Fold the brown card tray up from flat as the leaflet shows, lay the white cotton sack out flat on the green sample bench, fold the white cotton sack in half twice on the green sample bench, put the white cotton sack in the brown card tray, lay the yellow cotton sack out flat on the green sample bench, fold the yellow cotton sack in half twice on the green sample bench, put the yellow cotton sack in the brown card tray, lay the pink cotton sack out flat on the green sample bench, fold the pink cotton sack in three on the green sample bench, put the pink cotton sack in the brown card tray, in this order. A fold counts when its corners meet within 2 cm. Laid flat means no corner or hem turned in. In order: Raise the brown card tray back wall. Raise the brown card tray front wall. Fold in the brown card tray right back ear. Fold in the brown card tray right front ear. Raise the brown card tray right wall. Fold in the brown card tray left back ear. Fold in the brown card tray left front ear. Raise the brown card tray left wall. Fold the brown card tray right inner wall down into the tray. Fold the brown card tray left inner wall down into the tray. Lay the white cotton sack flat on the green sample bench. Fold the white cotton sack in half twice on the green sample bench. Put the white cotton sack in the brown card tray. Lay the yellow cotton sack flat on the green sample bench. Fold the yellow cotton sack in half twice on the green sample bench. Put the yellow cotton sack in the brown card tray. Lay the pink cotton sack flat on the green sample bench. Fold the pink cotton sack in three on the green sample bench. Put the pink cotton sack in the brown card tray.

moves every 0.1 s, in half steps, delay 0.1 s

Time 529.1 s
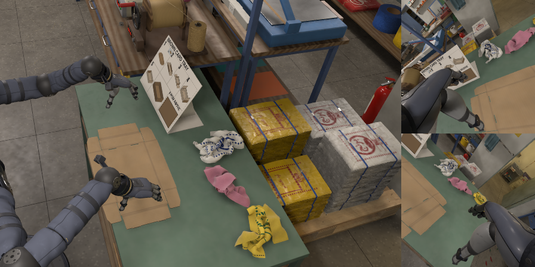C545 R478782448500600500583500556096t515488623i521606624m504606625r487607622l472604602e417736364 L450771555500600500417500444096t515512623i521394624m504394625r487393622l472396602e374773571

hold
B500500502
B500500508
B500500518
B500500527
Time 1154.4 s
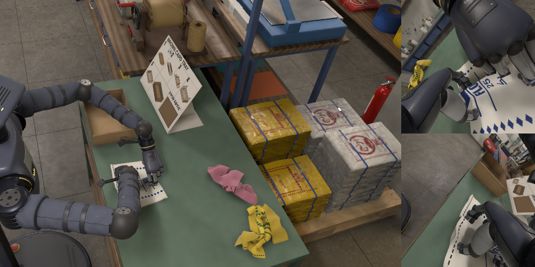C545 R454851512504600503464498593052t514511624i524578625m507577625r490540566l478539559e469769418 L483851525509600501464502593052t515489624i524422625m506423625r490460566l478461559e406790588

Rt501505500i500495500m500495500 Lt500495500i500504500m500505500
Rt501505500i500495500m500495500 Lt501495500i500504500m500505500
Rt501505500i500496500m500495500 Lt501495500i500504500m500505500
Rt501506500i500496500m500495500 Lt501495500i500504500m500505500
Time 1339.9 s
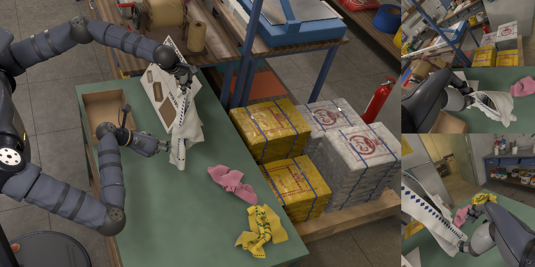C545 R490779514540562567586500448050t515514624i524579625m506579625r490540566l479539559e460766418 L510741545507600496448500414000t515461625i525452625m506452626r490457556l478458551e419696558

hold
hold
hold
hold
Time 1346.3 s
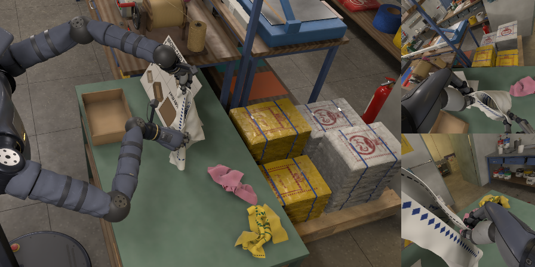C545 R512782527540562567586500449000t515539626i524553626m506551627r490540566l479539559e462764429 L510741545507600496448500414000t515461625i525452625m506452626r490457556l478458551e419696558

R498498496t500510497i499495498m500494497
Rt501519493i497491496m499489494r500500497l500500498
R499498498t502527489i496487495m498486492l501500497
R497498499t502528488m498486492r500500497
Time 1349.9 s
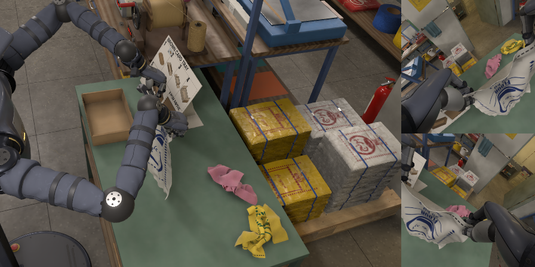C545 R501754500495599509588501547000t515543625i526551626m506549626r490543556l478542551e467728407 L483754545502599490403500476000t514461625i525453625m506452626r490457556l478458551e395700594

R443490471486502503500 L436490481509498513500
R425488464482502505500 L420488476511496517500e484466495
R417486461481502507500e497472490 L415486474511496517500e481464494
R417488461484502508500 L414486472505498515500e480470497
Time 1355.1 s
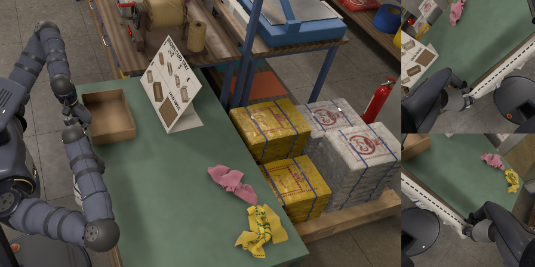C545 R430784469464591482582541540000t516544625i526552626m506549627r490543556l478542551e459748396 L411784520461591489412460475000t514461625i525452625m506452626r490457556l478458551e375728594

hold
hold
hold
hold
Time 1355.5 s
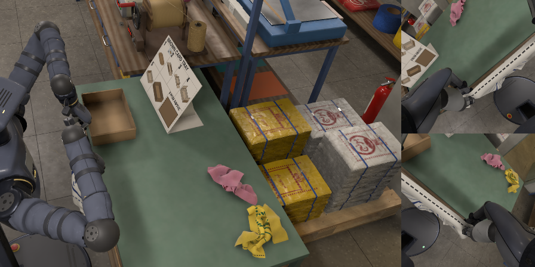C545 R430784469464591482582541540000t516544625i526552626m506549627r490543556l478542551e459748396 L411784520461591489412460475000t514461625i525452625m506452626r490457556l478458551e375728594

hold
hold
hold
hold
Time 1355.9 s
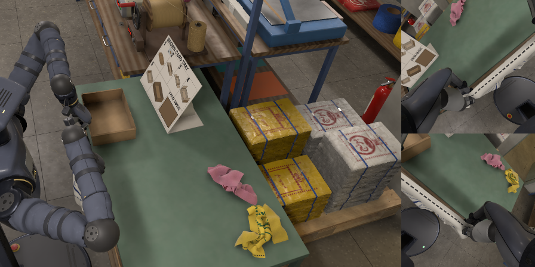C545 R430784469464591482582541540000t516544625i526552626m506549627r490543556l478542551e459748396 L411784520461591489412460475000t514461625i525452625m506452626r490457556l478458551e375728594

hold
hold
hold
hold
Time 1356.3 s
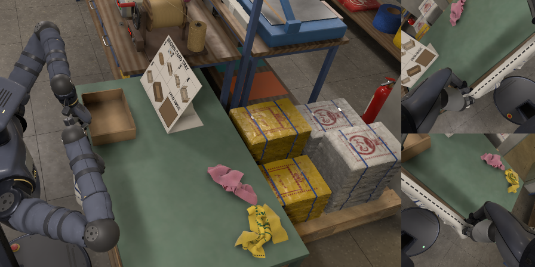C545 R430784469464591482582541540000t516544625i526552626m506549627r490543556l478542551e459748396 L411784520461591489412460475000t514461625i525452625m506452626r490457556l478458551e375728594

hold
hold
hold
hold
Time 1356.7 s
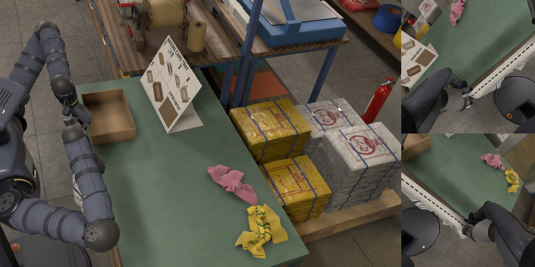C545 R430784469464591482582541540000t516544625i526552626m506549627r490543556l478542551e459748396 L411784520461591489412460475000t514461625i525452625m506452626r490457556l478458551e375728594

hold
hold
hold
hold
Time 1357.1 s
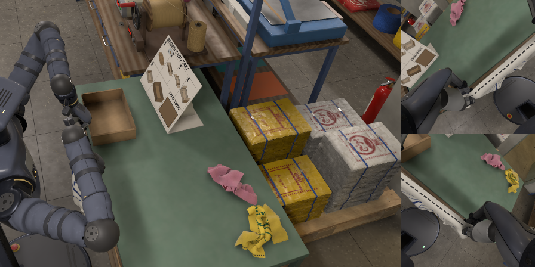C545 R430784469464591482582541540000t516544625i526552626m506549627r490543556l478542551e459748396 L411784520461591489412460475000t514461625i525452625m506452626r490457556l478458551e375728594

hold
hold
hold
R513516503504500495500 L512516505499502494500
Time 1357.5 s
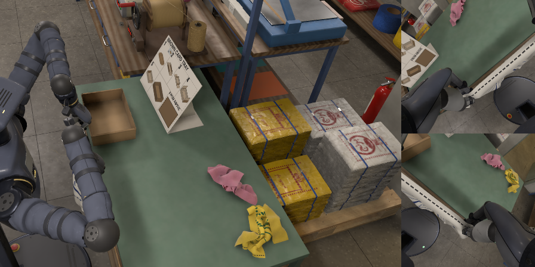C545 R430784469464591482582541540000t516544625i526552626m506549627r490543556l478542551e459748396 L411784520461591489412460475000t514461625i525452625m506452626r490457556l478458551e375728594

R529536508510500493500 L527536513499502489500
R548556514512500489500 L544556520498500483500
R564570519514500484500 L560568525500500478500
R573572524513498482500 L572570531503500479500
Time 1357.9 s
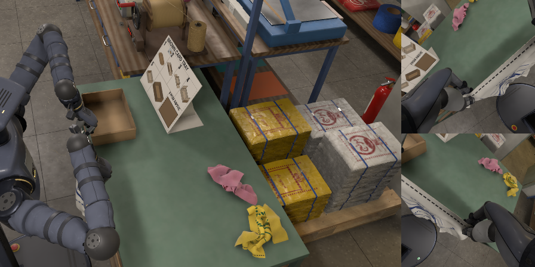C545 R438793472470595488584532543000t516544625i526552626m506549627r490543556l478542551e459754393 L418793523470595488408468476000t514461625i525452625m506452626r490457556l478458551e377732597

R576566526509498482500 L576566531506500481500e526532507
R580564529507500483500 L577564532506500481500e526530502
R581562531507502483500 L579562532506500481500
R583558532508502485500 L583558534505498484500
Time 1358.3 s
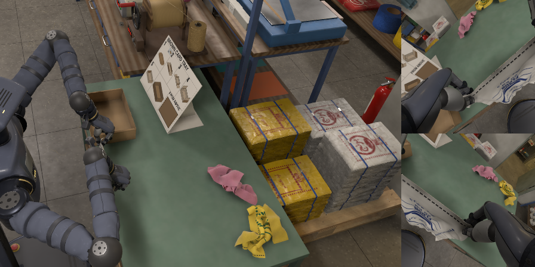C545 R455808478481598494587519545000t516544625i526552626m506549627r490543556l478542551e461764391 L435807530483598492405481476000t514461625i525452625m506452626r490457556l478458551e382739599

R586556532507500487500e505530511 L585556535505498488500
R589554533503500489500 L587552534503500489500
R589552533503500489500 L588550536503500489500e529536496
R587550534503500489500 L589550538503500489500e531532491
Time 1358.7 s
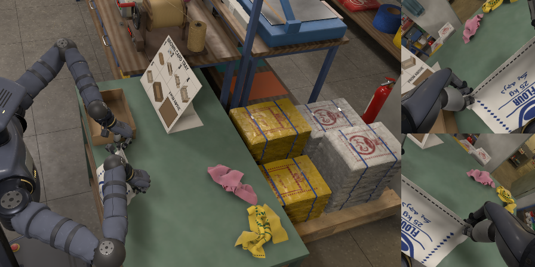C545 R474819486489599498588511545000t516544625i526552626m506549627r490543556l478542551e463771393 L454819537491599495404490475000t514461625i525453625m506452626r490457556l478458551e389748598

R590550535504500491500 L588550536503500489500e534532487
R590550535504500491500 L588550536502500490500e534538487
R589550533504500491500 L588550536503500492500e535538485
R592548534504500491500 L591548537503500492500e538536478
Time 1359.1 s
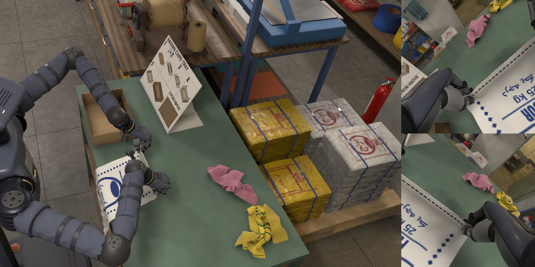C545 R493830493495600500589504546000t516544625i526552626m506549626r490543556l478542551e465777400 L474830544497600497403496475000t514461625i525453625m506452626r490457556l478458551e396755596

R594544535 L592544539
R594540535502500495500 L594540540502500495500
R595538537 L596536539
R596536539e509516570 L596536539e546540454
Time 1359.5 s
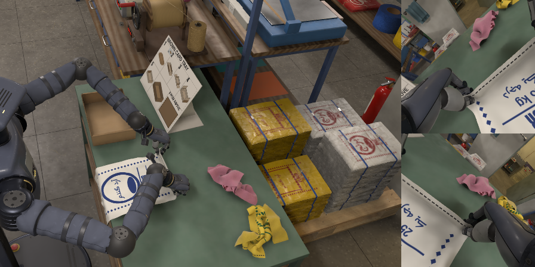C545 R513840501498600501589501546000t516544625i526552626m506549626r490543556l478542551e468783410 L494840552500600498403499475000t514461625i525453625m506452626r490457556l478458551e405763590

R595534537e507514575 L593534538
R583530532 L582532532
R564528524 L563528526
R539520516 L540520518
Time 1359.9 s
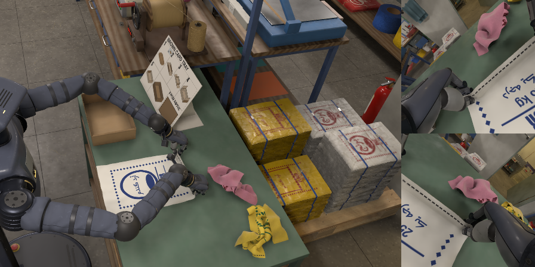C545 R532847508498600501589501546000t516544625i526552626m506549626r490543556l478542551e469786426 L512847559500600498403499475000t514461625i525453625m506452626r490457556l478458551e415773580

R520512508 L521512510
R508504503 L509504504
hold
hold
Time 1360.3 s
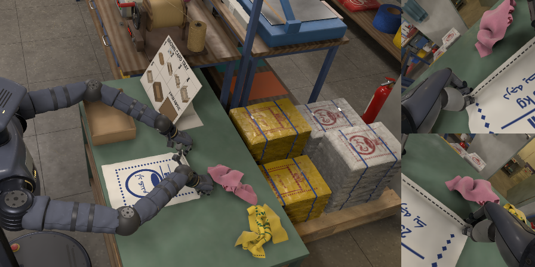C545 R536850510499600501589500546000t516544625i526552626m506549626r490543556l478542551e469789432 L516849560500600498403500475000t514461625i525453625m506452626r490457556l478458551e418778575

hold
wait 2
R503500501t502520492i496490496m499491494r500500501 L501500502t503478491i497507497m499508495r500500501
R505498502t500500498i498505500m501507498r500499504l501498502 L504498503t502496497i501492501m500492499r500500503l500501501
R505498502t500478501i500520501m501522500r500498508l500499504 L505498502t501518500i501476502m500479500r500502508l501502505
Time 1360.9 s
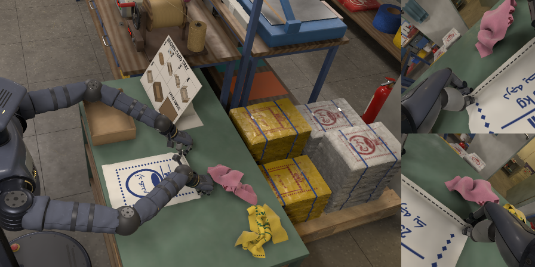C545 R536850510499600502589500546000t515544625i526552626m505549626r490543556l478541551e469789432 L517849561501600498403500475000t514461625i525452625m506451626r490457556l478459551e418778575

R506496504t500470500i499524500m501525500r500499505l500498505 L506498504t500526500i500472501m500475500r500501506l501502508
R506496504t499470500i499518499m500524500 L508498503t500526500i499474498m500477500
R508496503t500485499i498512498r500500502l500500502 L508496503t500513499i498486498m500486500r500500502
R509494504t500495499m500506499l501500502 L508492503r500500502
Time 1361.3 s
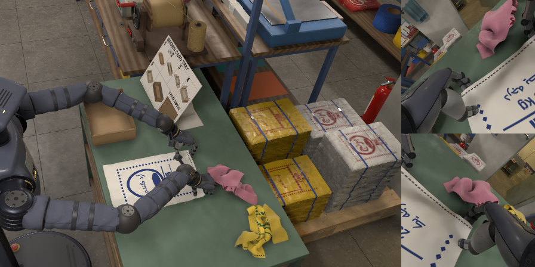C545 R538849510499600502589500546047t515515625i524576626m506577626r490541562l478539556e469789434 L518849561501600498403500475047t515485625i525423626m506424625r490459563l479461559e418779574

R510488506503500496500r500500502 L511488503501500497500
R513476507503500492500i500501500r500500502l501500502 L513478504503500492500r500501501
R513462504503500489500l500500502 L513462504503500489500r500501501
R500442500r500499501 L500442500
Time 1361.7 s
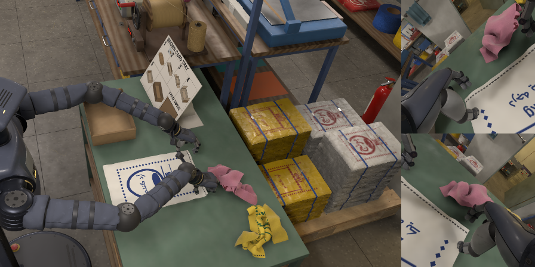C545 R540847511502600503589497546052t515513624i523580625m506580625r490541565l479539558e469788435 L521846562503600499403503475052t515487624i523420625m506420625r490459565l479461559e419778573

R483432489e505462466 L480430497e481442525
R457438473498496505500e505460444 L450438490500504504500e468438543
R433454460496494509500 L425454484498506510500e456448554
R422466452495494512500 L410466483495506512500e450456557
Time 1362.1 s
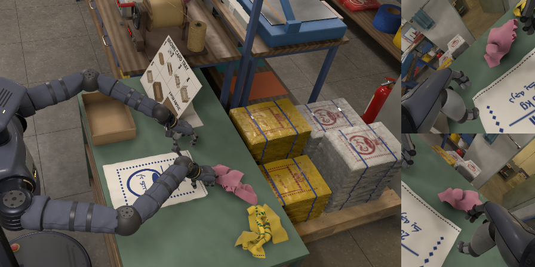C545 R537834509504600503588495547053t515513624i523580625m506580625r490540566l478539560e470781427 L517833561505600500403505476053t515487624i523420625m506420626r490460565l479461559e415768579

R419472451496492513500 L407470480495508512500
R418474450496492513500 L404472479494508514500
R416472451494492514500 L404472479494508514500
R416470451494492514500 L405470481496508513500e450468534
